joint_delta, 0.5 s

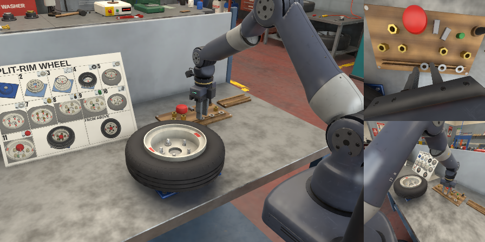R joints -2 55 66 0 60 -19, 612 18 40, -1 0 -100, 35 -94 0, 30. Torso joints 530. Base. Camera -202 661 573, 73 -49 -48, -55 -83 2

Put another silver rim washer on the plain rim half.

R501508505501483499470
